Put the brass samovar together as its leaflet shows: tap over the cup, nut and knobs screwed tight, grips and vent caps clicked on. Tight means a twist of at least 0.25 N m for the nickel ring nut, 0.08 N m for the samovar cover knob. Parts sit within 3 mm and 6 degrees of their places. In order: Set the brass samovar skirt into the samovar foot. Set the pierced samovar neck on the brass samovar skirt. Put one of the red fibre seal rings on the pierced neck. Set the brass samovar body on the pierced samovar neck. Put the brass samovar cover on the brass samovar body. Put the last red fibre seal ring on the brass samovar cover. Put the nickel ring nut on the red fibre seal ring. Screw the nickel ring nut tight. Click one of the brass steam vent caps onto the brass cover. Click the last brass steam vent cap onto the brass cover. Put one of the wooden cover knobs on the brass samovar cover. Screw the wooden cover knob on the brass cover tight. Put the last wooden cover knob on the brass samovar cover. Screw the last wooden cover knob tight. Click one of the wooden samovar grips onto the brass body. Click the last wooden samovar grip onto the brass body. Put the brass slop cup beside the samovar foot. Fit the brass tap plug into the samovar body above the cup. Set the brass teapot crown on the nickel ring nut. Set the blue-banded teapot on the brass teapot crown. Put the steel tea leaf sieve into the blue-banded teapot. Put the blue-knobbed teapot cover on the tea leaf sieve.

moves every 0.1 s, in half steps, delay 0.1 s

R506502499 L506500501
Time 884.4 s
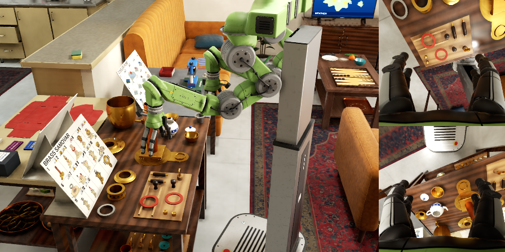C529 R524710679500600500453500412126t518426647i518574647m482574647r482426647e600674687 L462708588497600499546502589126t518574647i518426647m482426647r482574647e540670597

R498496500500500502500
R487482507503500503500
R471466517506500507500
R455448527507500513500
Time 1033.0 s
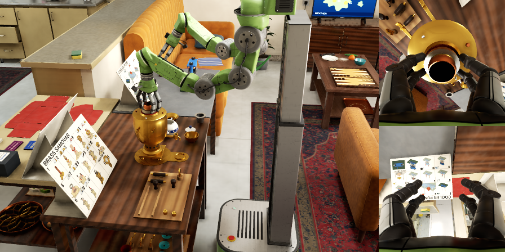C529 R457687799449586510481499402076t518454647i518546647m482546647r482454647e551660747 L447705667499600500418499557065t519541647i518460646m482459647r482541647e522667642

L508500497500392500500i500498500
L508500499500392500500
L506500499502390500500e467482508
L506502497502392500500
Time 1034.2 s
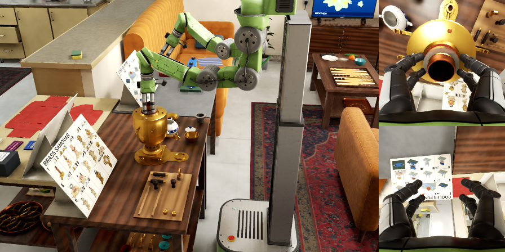C529 R457687799449586510481499402076t518454647i518546647m482546647r482454647e551660747 L447706667499600500528500404068t519542647i518458646m482458646r482541646e524657641

L506500497502392500500
L508502497502390502500
L508502497500390502500
L508502497500392500500
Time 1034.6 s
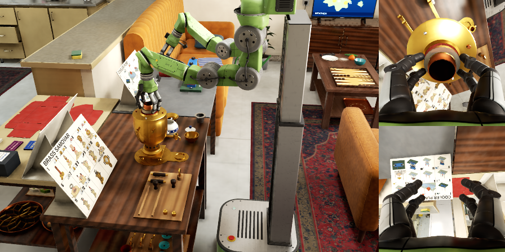C529 R457687799449586510481499402076t518454647i518546647m482546647r482454647e551660747 L447705667499600500590501456068t519542647i518458646m482458646r482541646e525653641

L508502497502394500500
L508502497502392500500
L508504497502392500500
L508502497500392502500e463488510
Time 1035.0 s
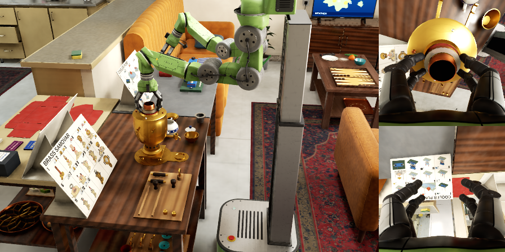C529 R457687799449586510481499402076t518454647i518546647m482546647r482454647e551660747 L447705667500600500594500535068t519542647i518458646m482458646r482541646e526648640

L508502497500392500500e462494513
L508502499502392500500e459496511
L508502497502392500500t500497500i500503500m500503500r500497500e461496511
L508504497500392500500t500492500i500509500m500508500r500492500e461500511
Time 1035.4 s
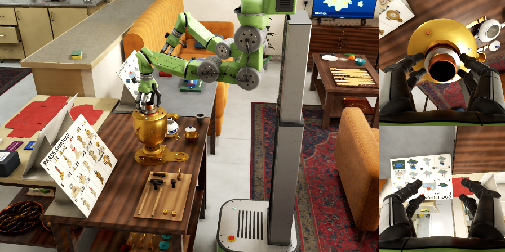C529 R457687799449586510481499402076t518454647i518546647m482546647r482454647e551660747 L447705667500600500538500592068t519542647i518458646m482458646r482542646e526647640

L506504497500398500500t500499500i500502500m500502500r500498500
L508504497500438500500t500497500i500506500m500506500r500494500
L507504495500478500500t500492499i500512499m500512498r500486498
Lt500488498i500517497m500517497r500481497
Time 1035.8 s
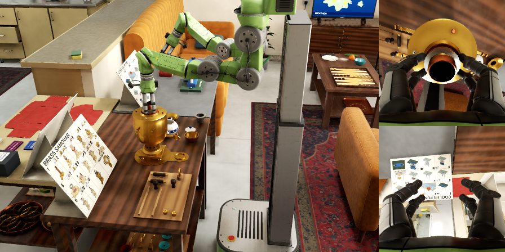C529 R457687799449586510480499402076t518454647i518546647m482546647r482454647e551660747 L447706667500600500481500598061t519539647i518462646m482462647r482539647e526646640

hold
hold
L506502497500546502500
L506502497500590502500
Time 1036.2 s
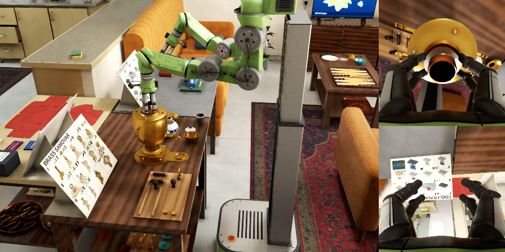C529 R457687799449586510480499402076t518454647i518546647m482546647r482454647e551660747 L447706667499600500494500600058t519537646i518464646m482464646r482538647e526647640

L506504497500608500500
L506502497498608500500
Re470492513 L508502497498608500500e460520513
L508502497500608500500
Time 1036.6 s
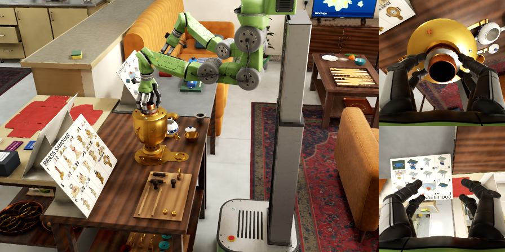C529 R457686799449586510481500402076t518454647i518546647m482546647r482454647e551660747 L447706667499600500568500573058t519537646i518464646m482464646r482538646e525651641

L507502495500608500500
L507502495500608500500
L507502495500608502500
L507502495500608502500
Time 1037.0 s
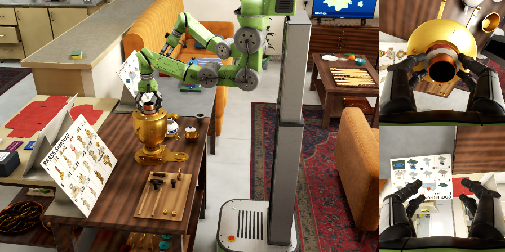C529 R457687799449586510480499402076t518454647i518546647m482546647r482454647e551660747 L447706667499600501600501500058t519537646i518463646m482464646r482538646e525655641

L507502495498608500500
L505502495498608500500
L505502495500608500500
L507502495500608500500
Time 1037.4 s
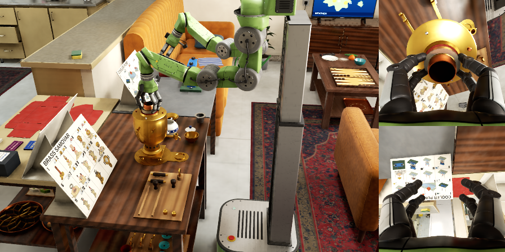C529 R457687799449586510480499402076t518454647i518546647m482546647r482454647e551660747 L447706667500600500568500427058t519537646i518463646m482464646r482537646e524658641

L507502495500608502500
L505502495498608502500
L505502495498608500500
L505500495500608500500
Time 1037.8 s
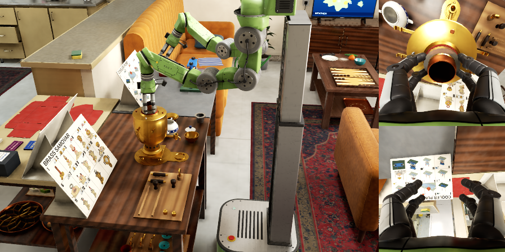C529 R457687799449586510481499402076t518454647i518546647m482546647r482454647e551660747 L447706667499600500493500400058t519537646i518463646m482463646r482537647e524661641

L505500495500608500500
L505500495498608500500
L507500495498608500500i500517497
L507500495500606500500
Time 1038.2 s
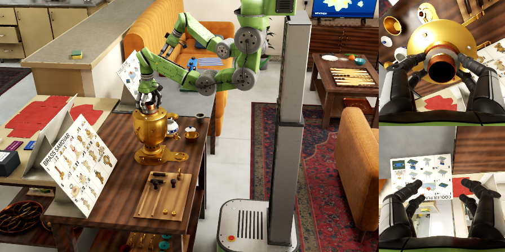C529 R457687799449586510481499402076t518454647i518546647m482546647r482454647e551660747 L447706667499600500422500437058t519537646i518463646m482463646r482537647e523664641

L505500495500606500500
L507500495498608502500
L507500495498608502500
L505500495500608500500
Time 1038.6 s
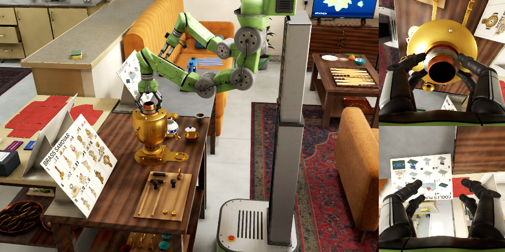C529 R457687799449586510480499402076t518454647i518546647m482546647r482454647e551660747 L447706667499600500401499513058t519537646i518463646m482463646r482537647e522667642

L505500495500608500500
L507498495498600500500t499493499i500513498m500512498r500487498
L507498495498562500500t500498500i500504500m500504500r500495500
L507498495500522500500t500501500i500499500m500499500r500501500
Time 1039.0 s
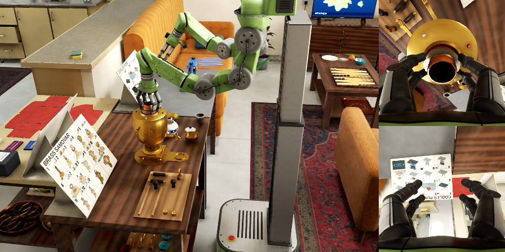C529 R457687799449586510480499402076t518454647i518546647m482546647r482454647e551660747 L447706667499600500431500573059t519537646i518463646m482463646r482538647e521669642

Li500499500m500499500
L507498495502490502500t500502500i500498500m500498500r500501500
L508498497502452500500t500502500i500498500m500498500r500502500
L508498497500412500500t500503500i500497500m500497500r500502500
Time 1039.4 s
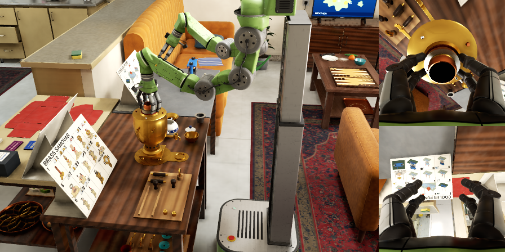C529 R457687799449586510481499402076t518454647i518546647m482546647r482454647e551660747 L447706667499600501422499563063t519540646i518460646m482460646r482541647e522669642

L508500497500394500500r500502500
L508500499502392500500r500501500
L508500499502392500500
L506500497500392500500e469480509
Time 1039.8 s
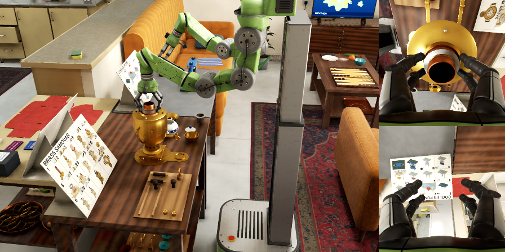C529 R457687799449586510481499402076t518454647i518546647m482546647r482454647e551660747 L447706667499600500401499487067t519542646i518459646m482458646r482542647e523665641

L508502497502392500500
L506500497502392500500t499500500
L506502497502392500500
L508502499502392500500e465480510
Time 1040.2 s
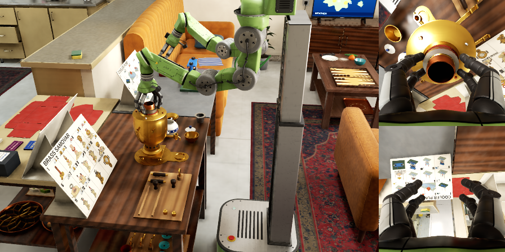C529 R457687799449586510481499402076t518454647i518546647m482546647r482454647e551660747 L447706667499600500442500419068t518542646i518458646m482458646r482542647e524662641

L508500499500392500500e463484510
L506500497500392500500
L506502497502392500500
L508502497502392500500
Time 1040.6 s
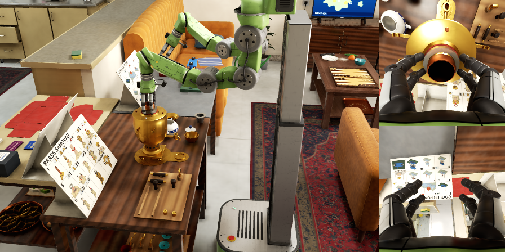C529 R457687799449586510481499402076t518454647i518546647m482546647r482454647e551659747 L447706667499600500520500402068t518542646i518458646m482458646r482542647e524659641

L508502497502392500500
L508502497502392500500
L508502497500392500500
L508502497500392500500
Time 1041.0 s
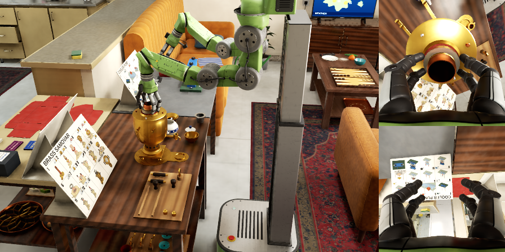C529 R457687798449586510481499402076t518454647i518546647m482546647r482454647e552659747 L447706667500600500585500448068t518542646i518458646m482458646r482542647e525654641

L506502497502392502500e461484511
L506502497502392502500
L508502497502394500500
L508502497500394500500
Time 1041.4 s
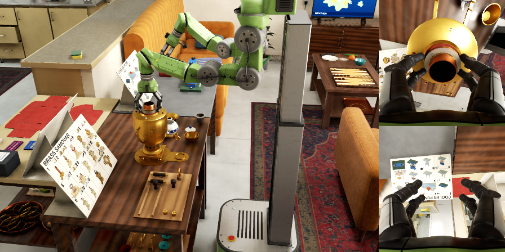C529 R457687799449586510481499402076t518454647i518546647m482546647r482454647e551659747 L447706667499600500596500527068t518542646i518458646m482458646r482542647e526651640

L508502497500392500500
L508502499502392500500
L508502497502390500500e461490511
L508502497500392502500t500497500i500503500m500503500r500497500e461498511
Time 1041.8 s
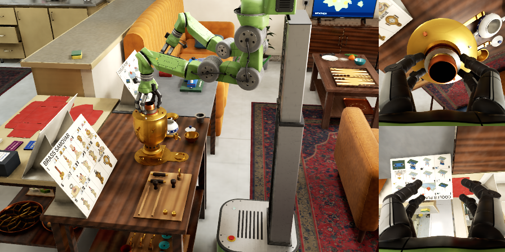C529 R457687799449586510480499402076t518454647i518546647m482546647r482454647e551660747 L447706667500600500546500589068t518542646i518458646m482458646r482542647e526647640

L508504497500392500500t500492500i500509500m500508500r500492500e462498513
L508504497500400500500t500499500i500502500m500502500r500498500e459498511
L507504495500436500500t500495499i500507499m500507499r500492499e459500511
Lt500490498i500513498m500514498r500486497e461500511
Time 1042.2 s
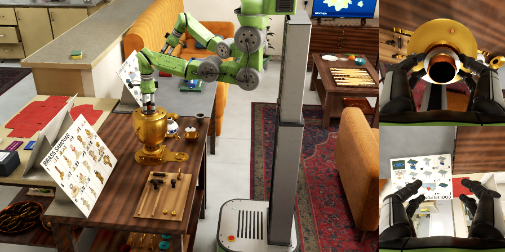C529 R457687799449586510480499402076t518454647i518546647m482546647r482454647e551660747 L447706667500600500480500598062t518540646i518462646m482461646r482539647e526647640

Lt500486498i500517497m500518497r500481497
L508502497500500500500r500482497
hold
Lt500488498
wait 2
L507502495500530500500
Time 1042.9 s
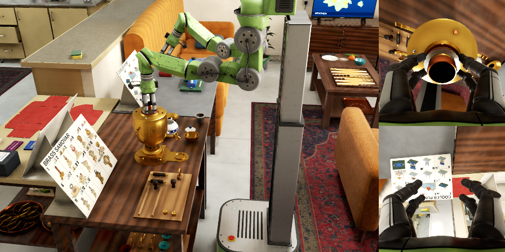C529 R457687799449586510481499402076t518454647i518546647m482546647r482454647e551660747 L447706667500600500479500598059t518538646i518463646m482462646r482538646e526647640

L507502495500562500500
L507502495500574500500
L507502495500574500500
L507502495500574502500
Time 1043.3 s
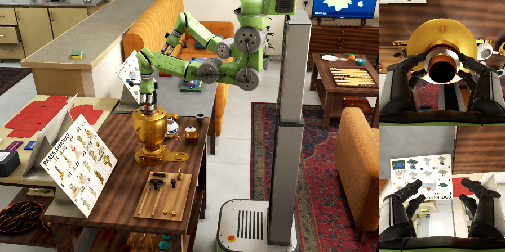C529 R457687799449586510480499402076t518454647i518546647m482546647r482454647e551660747 L447706667500600500529500596059t518538646i518463646m482463646r482538646e526649640

L507502495500574502500
L507502495500574500500
L507502495500572500500
L507502495498572500500
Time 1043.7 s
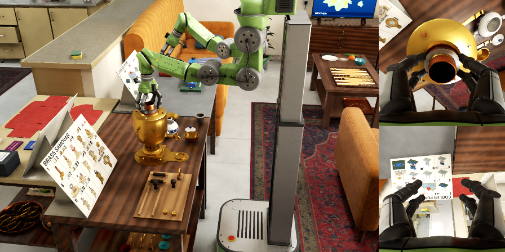C529 R457687799449586510480499402076t518454647i518546647m482546647r482454647e551660747 L447706667499600501576500566059t518538646i518463646m482463646r482538646e526652640

L507502495498570500500
L507502495500558500500
L507502495500544500500
L507502495500536500500
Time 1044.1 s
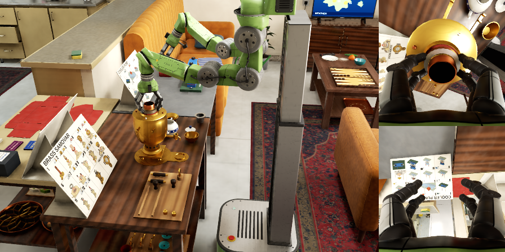C529 R457687799449586510480499402076t518454647i518546647m482546647r482454647e551660747 L447706667499600500596500527059t518538646i518463646m482463646r482538646e525653640

L507502495500536500500
L507502495500536500500
L507502495498534500500
L507502495498534502500
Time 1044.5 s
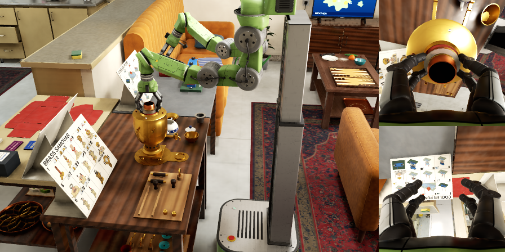C529 R457687799449586510480499402076t518454647i518546647m482546647r482454647e551660747 L447706667500600500600500500059t518538646i518463646m482462646r482538646e525654641

L507502495500536502500
L505502495500536500500
L505502495500534500500
L505500495500534500500
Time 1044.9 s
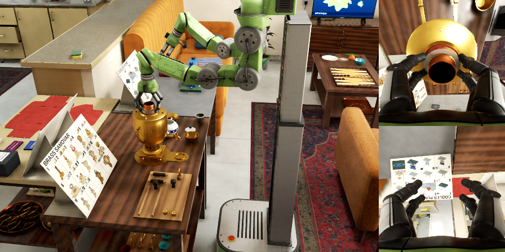C529 R457687799449586510481499402076t518454647i518546647m482546647r482454647e551660747 L447706667499600500596501473059t518538646i518463646m482462646r482538646e525656641

L505502495500536500500
L505502495500536500500
L507500495500534502500
L505500495500534502500
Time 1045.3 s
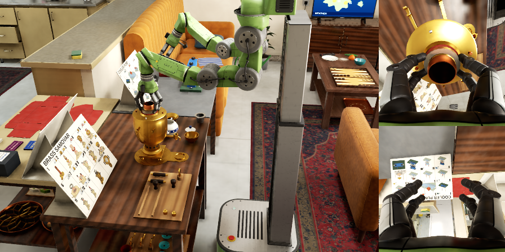C529 R457687799449586510481499402076t518454647i518546647m482546647r482454647e551660747 L447706667499600500586501448059t518538646i518463646m482462646r482538646e525657641

L505500495500536500500
L505500495500536500500
L505500495500534500500
L505500495500534502500
